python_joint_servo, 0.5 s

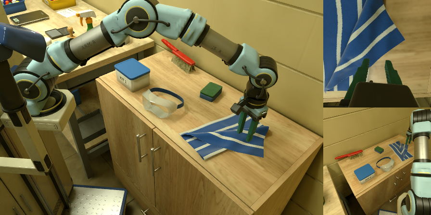R joints 85 55 -15 64 15 64 -45, 136 -812 59, 1 0 -100, -82 -58 -1, 31. Torso joints 705. Camera -486 -596 688, 76 7 -65, 9 -100 -1
arm.servo_j([1.478, 0.951, -0.266, 1.112, 0.254, 1.112, -0.793])
arm.gripper.move(0.031)
torso.move(0.705)

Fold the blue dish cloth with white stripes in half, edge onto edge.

arm.servo_j([1.555, 1.237, -0.251, 0.630, 0.259, 1.281, -0.761])
